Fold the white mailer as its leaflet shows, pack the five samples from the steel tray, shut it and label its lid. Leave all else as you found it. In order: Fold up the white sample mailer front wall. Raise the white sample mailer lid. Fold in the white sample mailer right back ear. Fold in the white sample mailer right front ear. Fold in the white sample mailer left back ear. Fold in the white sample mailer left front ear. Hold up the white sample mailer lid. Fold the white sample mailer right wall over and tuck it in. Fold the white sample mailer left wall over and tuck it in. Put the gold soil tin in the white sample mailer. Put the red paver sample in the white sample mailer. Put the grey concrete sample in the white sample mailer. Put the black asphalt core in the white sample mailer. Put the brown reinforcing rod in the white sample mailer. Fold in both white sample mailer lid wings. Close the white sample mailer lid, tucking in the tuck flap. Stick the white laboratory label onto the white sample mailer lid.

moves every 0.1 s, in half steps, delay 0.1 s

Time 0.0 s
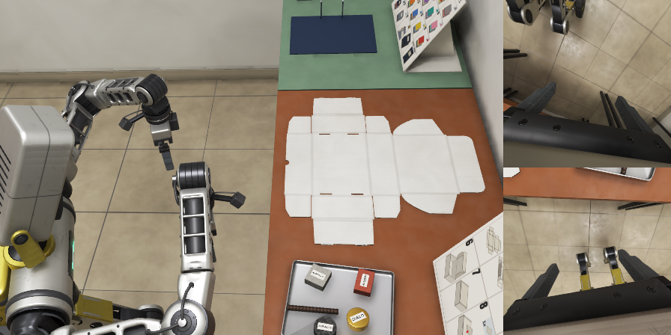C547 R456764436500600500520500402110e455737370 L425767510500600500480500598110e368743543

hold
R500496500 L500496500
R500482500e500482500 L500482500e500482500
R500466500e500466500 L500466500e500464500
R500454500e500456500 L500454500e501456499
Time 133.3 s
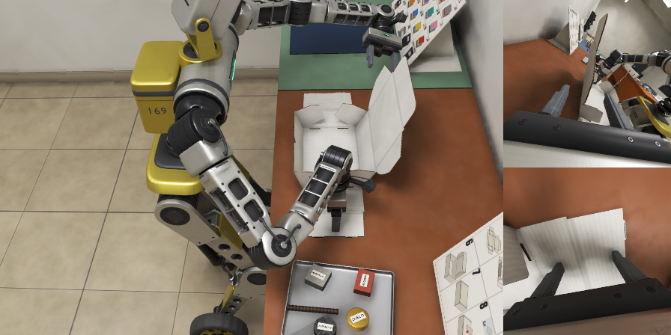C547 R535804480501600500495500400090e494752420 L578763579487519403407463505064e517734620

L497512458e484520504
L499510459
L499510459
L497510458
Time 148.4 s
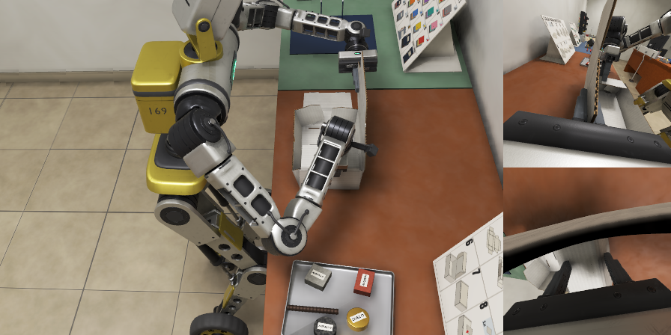C547 R538784510503592539494539408061e500755430 L559764560495521402400503505002e493743634

hold
hold
hold
L504500499500500500533
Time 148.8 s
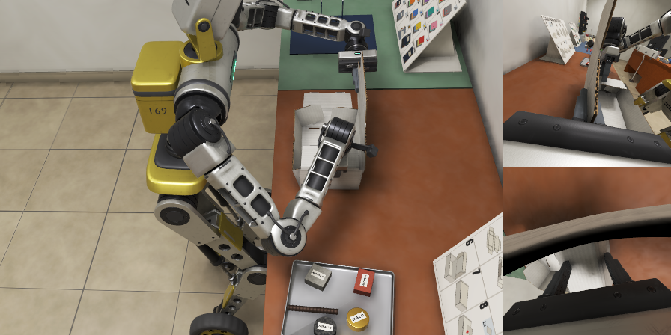C547 R538785510503592539494539408061e500756430 L559764560495521402400503505002e493743634

L507500499500500500540
L508498506500500500540
L510498516499500501517
L508494531
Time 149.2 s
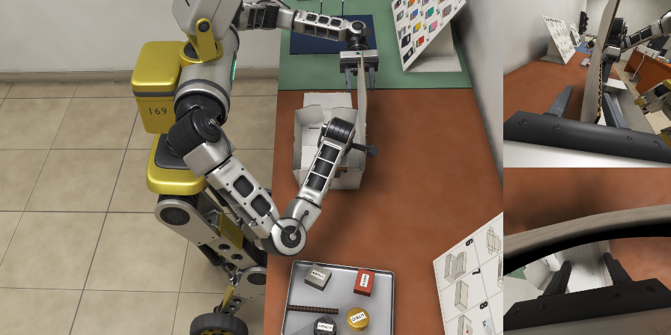C547 R538785510503592539494539408061e500756430 L560763561495520402400503505060e494743633

L507492544500500500500
L505490551
L507490552
L508490551
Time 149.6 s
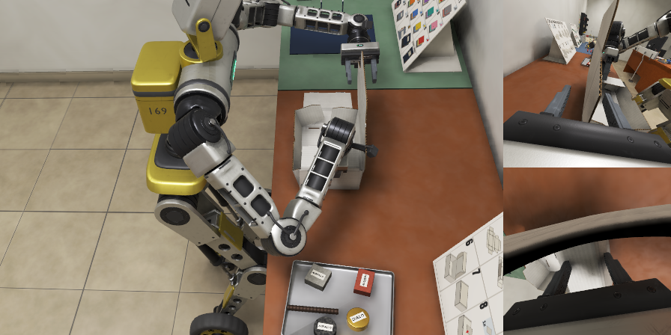C547 R538785510503592539494539408061e500756430 L562761572495520402400503505059e494741635

L505490548
L497498537
L489506520499500501496
L475518500
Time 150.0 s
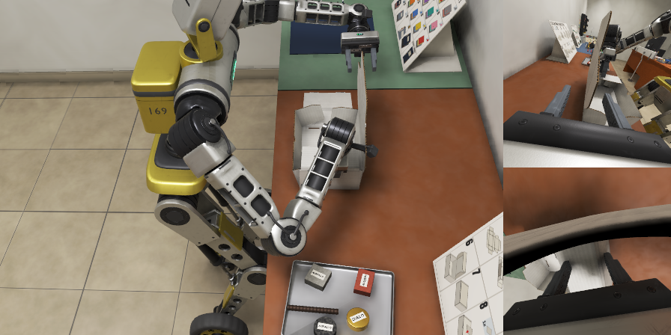C547 R538785510503592539494539408061e500756430 L562760579495520402400503505059e493739636

L466524486496502501500
L461528480
L462530479497502503494
L461530480497502503500
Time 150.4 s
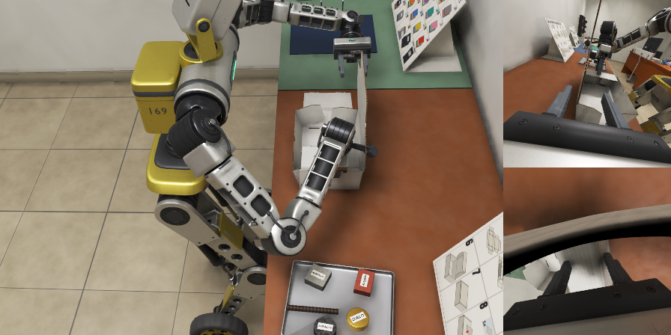C547 R538785510503592538494539408061e500756430 L554766577494518402400502506049e487740638

L459530479496502501500
L459530479496502501500
L461528477497502503496
L465528470
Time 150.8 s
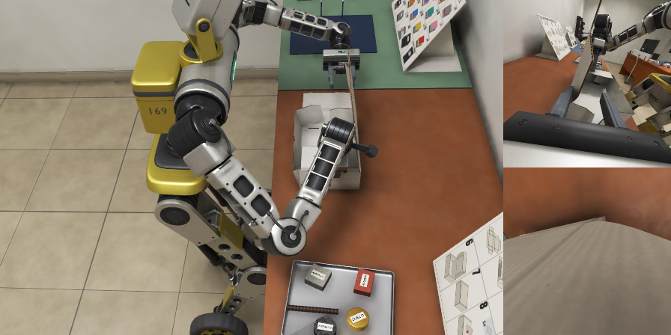C547 R538785510503592538494538408061e500756430 L546772572493515401400501507046e482742639

L472526463499500501500
L476524456
L476526453
R500504503500502500500 L476526450
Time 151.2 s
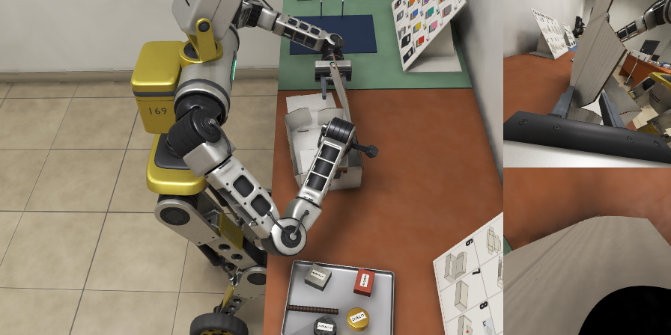C547 R538785509502593538495538408062e500755430 L541776565494514401400501506046e479744639

L478526452
L485518465
L493506487
hold
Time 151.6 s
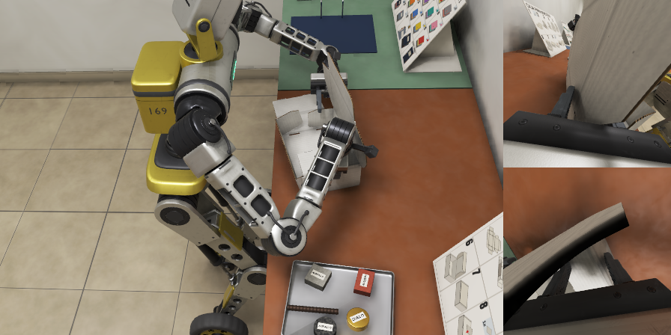C547 R538785509502593537494537407062e500755430 L537780558494514401400500506046e478746637

R500504506
L497502494501502501510
R500504506503496500500 L494502494501498501500
R500504506503490500500 L490502496501492501516
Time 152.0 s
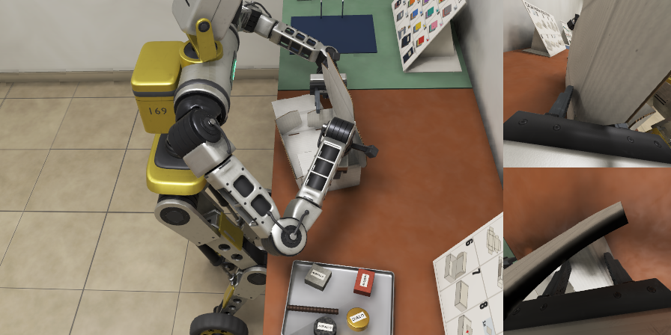C547 R538785509502593537495537407062e500755430 L536781558494514401400500506056e478746638

R500504503501488501500 L490498499500488500500
R500502503500488500500 L492498500500488500511
R501502501500488500500 L492500500500488500500e473496507
R501502501501486499500 L492500500500488500511e470498504
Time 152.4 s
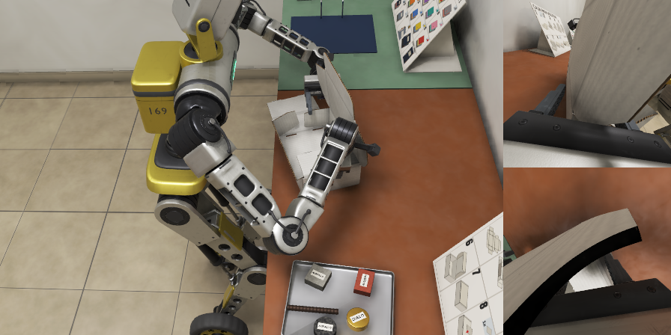C547 R538785509498593538503538407062e501755430 L534781558503514401400500497078e472744640

R500502500500488500500 L490500501501488501500e470496504
R500502500500488500500 L490500501503488500510e472494506
R500502500500488500500 L490500501500488500500e472496506
R500502500500488500500 L490500501500488500511e470496504
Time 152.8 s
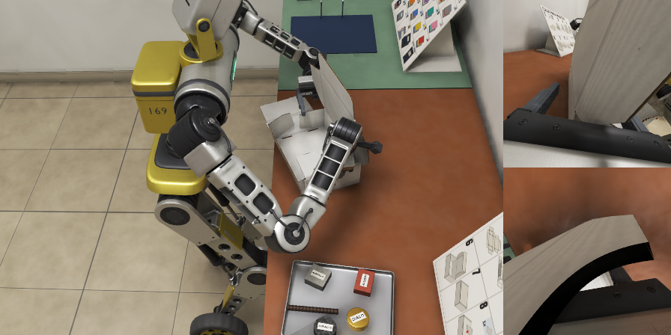C547 R538785509495592538512538408061e502754430 L532781558512514402401499488099e466744641

R501502499500488500500 L489500503500488500500e469496503
R501502499500488500500 L489502503500488500500e470496501
Le483498500
hold
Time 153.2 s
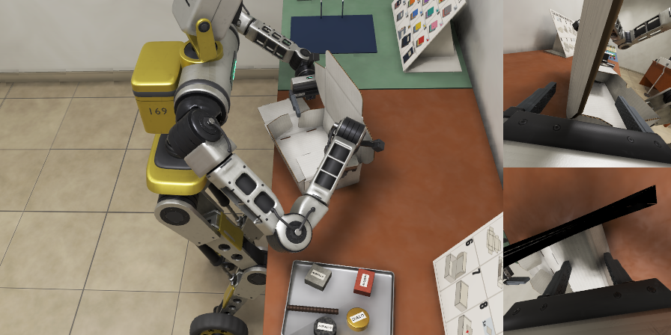C547 R538785509492592538519539410061e503753431 L530781558519514403402499480110e460743641

R499502499
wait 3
L499498499
L497498497
L499498499
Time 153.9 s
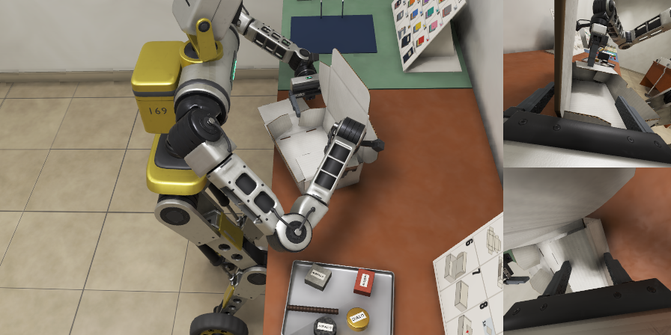C547 R538785509492592538519539410061e503753431 L530781558519514403402499481110e460743641

hold
hold
L493500521e483498500
L486502540e469496500
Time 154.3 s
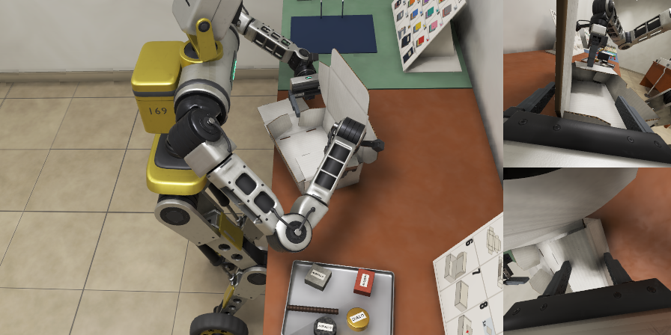C547 R538785509492592538519539410061e503753431 L529780560519514403402499481110e459742641

L481504547e465496498
L483504548500498500500e465500496
L484502549500492500500e453500493
L484500547501486499500e442502487
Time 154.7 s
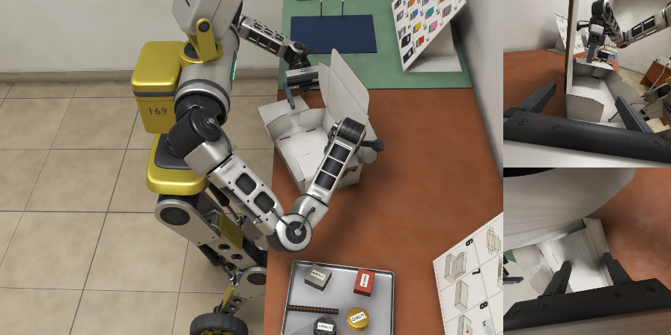C547 R538785509492592538519539410061e503753431 L525781571522514403403499478110e450742640

L483500545501482499500e438504480
L481498541499482499471e438506474
L469498520e441508471
L459496496500496500460e445510470
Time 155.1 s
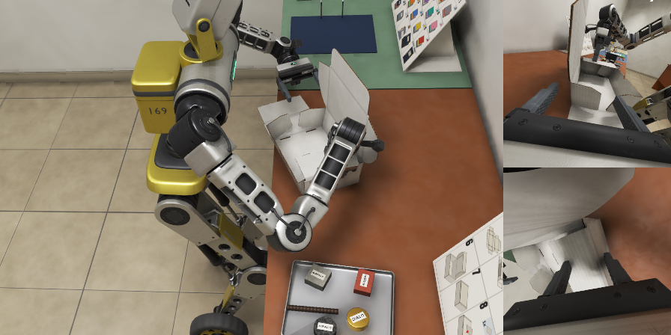C547 R538785509492592538519539410061e503753431 L520781578533514407406500467081e437743635

L461494477e451512467
L468494467500500500484e461514469
L473494459e473508476
L480494455
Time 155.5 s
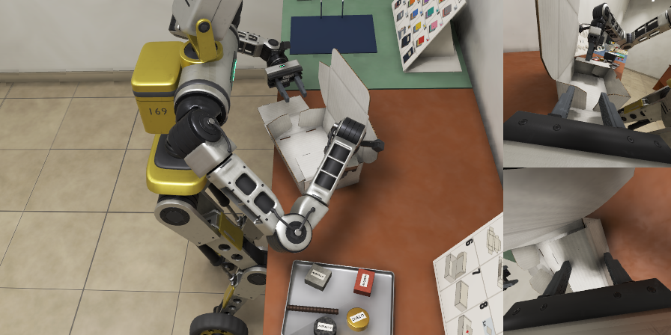C547 R538785509492592538519539410061e503753431 L513780572533515407406501466046e428745629

L495496452
L507500451
L513502451
L514502452
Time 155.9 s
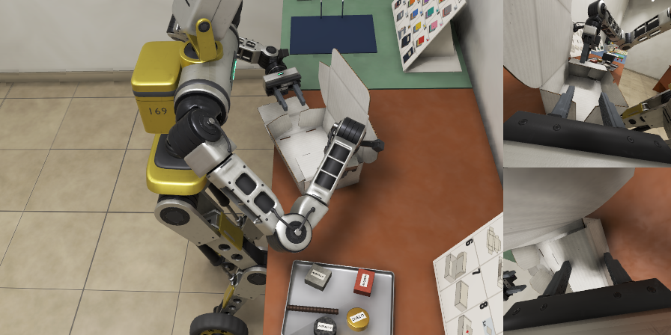C547 R538785509492592538519539410061e503753431 L513779561533514407406500466046e429747628

L517504452
L516508456
L510506473
hold
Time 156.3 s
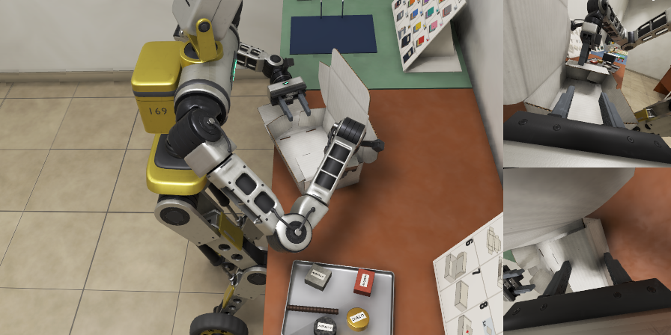C547 R538785509492592538519539410061e503753431 L516780553533514407406501466046e433752627

hold
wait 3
L500504500
L500508500
L500510500
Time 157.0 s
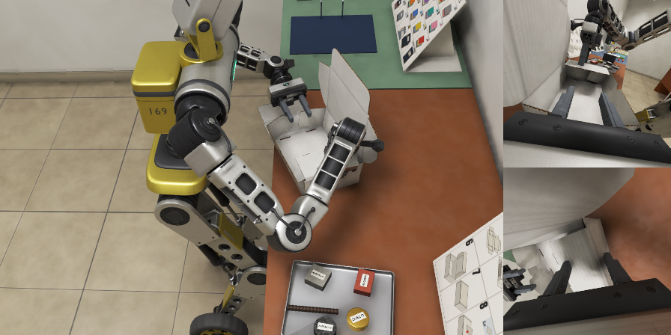C547 R538785509492592538519539410061e503753431 L516781553533514407406500466046e433752627

L500510500499502501494
L501508501
L501506501500500500494
L500506500
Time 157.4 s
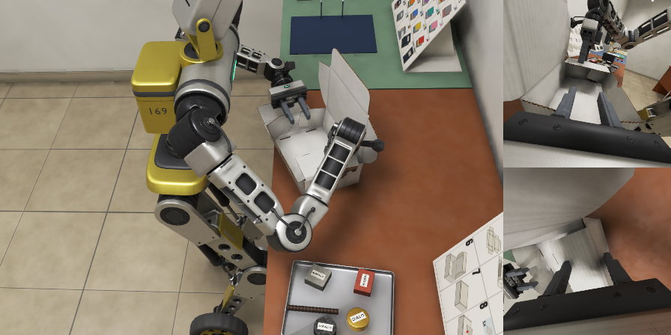C547 R538785509492592538519539410061e503753431 L516783553532514406406500467033e434753626

L500508500500500500493
L501508501
L501506501500500500492
L500506500
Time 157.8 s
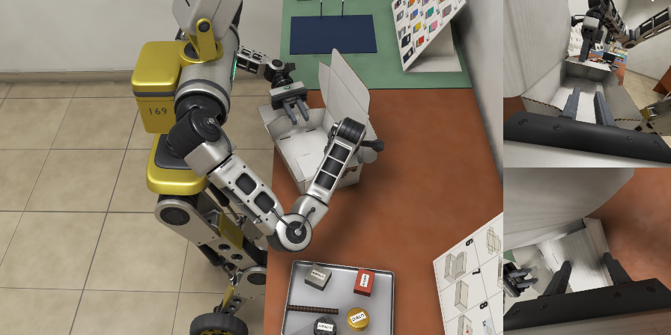C547 R538785509492592538519539410061e503753431 L517784553533514406406500467018e434754626

L501506499500500500491
L501508499
L503508500
hold
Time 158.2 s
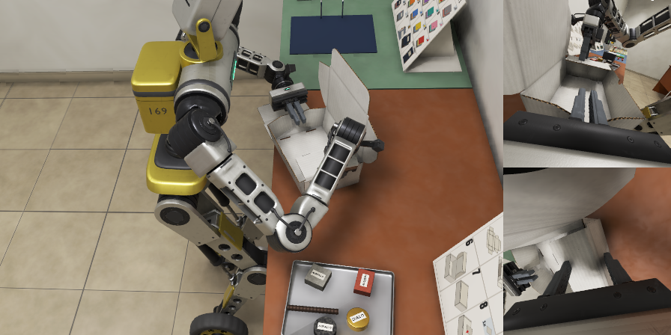C547 R538785509492592538519539410061e503753431 L517785553532514406405500467008e434754625

hold
L501502501
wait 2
L501496501
L501492501
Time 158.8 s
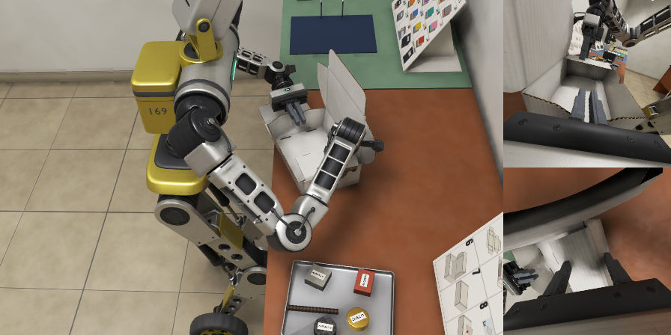C547 R538785509492592538519539410061e503753431 L517786553532514406406500467009e434754626

L500488500499500499520
L497490497
L494496497500500500509
hold
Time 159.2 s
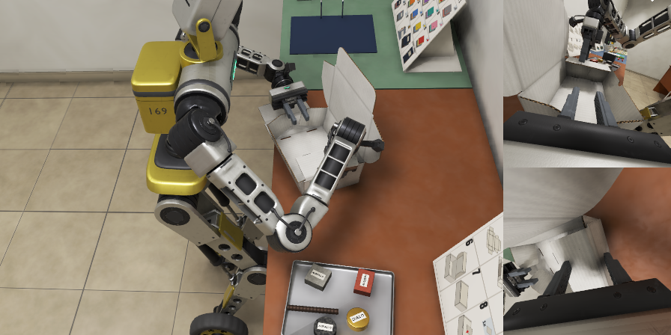C547 R538785509492592538519539410061e503753431 L516784553533514406406500467035e433753626

L499502499
L499504499
L500506500500500500495
L500508500
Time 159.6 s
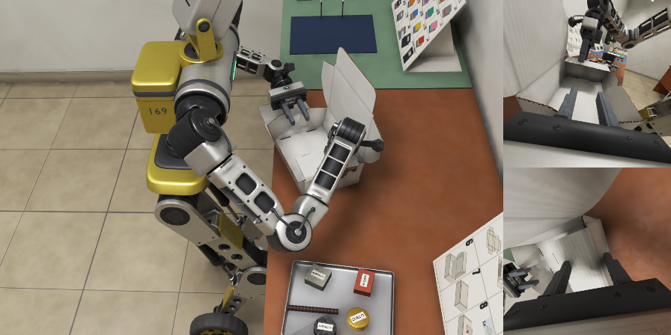C547 R538785509492592538519539410061e503753431 L516784552533514406406500467035e433753626

L500508500500500500496
L500510500
L501510501500500500496
L501512501
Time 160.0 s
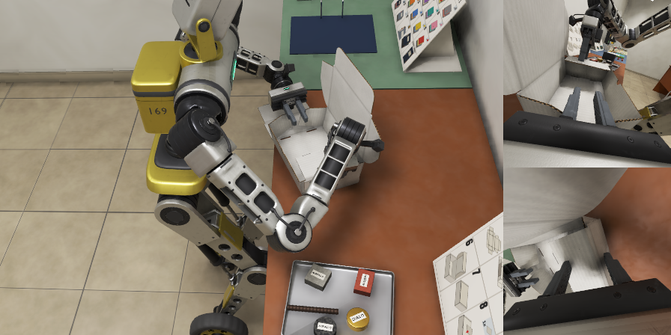C547 R538785509492592538519539410061e503753431 L516785553532514406406500467020e433754625

L503512500500500500496
L504514501
L504512501
hold
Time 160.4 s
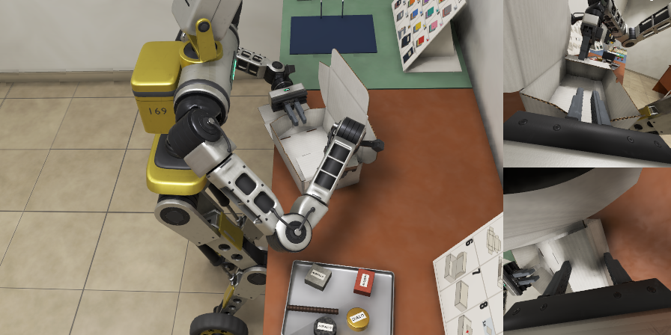C547 R538785509492592538519539410061e503753431 L516786553532514406405500468015e434754625

hold
R500502500499498499500
R500504500496492499500
R499506499493488499500
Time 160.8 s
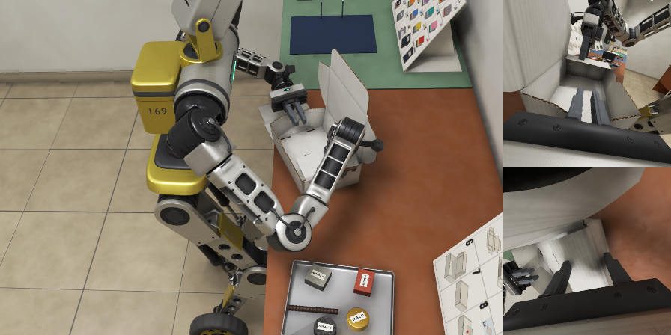C547 R538785509492593536521537410061e503753431 L516786553532514406405500468015e434754625

R496508499490486499500
R494510497489486497500
R497510497490490499500
R499512499490494499500
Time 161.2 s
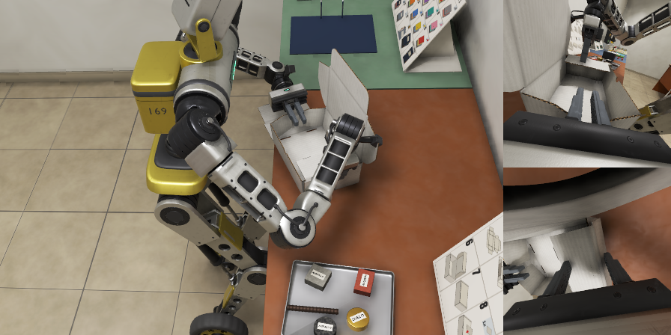C547 R537787508490595529530531410061e506752433 L516786553532514406405500468015e434754625

R499512499492498497495
R497514500492498497500
R497514500493500499492
R499514499493500499500
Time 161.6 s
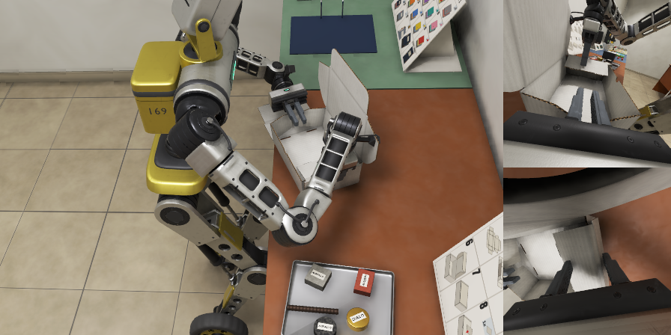C547 R536790508492597523532524408052e506752434 L516786553532514406405500468015e434754625

R497514497492500497500
R499514496492500497494
R499512496492500497500
R499514496492500497500
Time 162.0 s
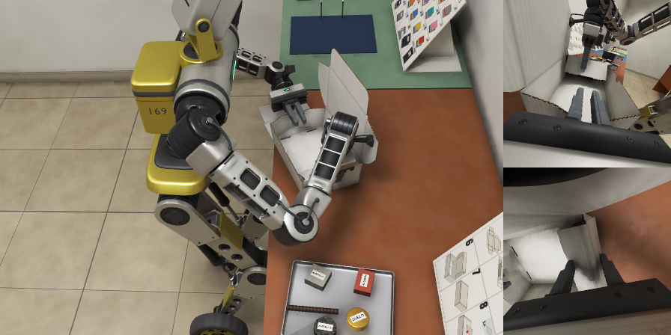C547 R536792508494598517532518407046e507752435 L516786553532514406405500468015e434754625

R499514496492500497493
R500514494490500499500
R499516496489500497490
R500514494489500497489
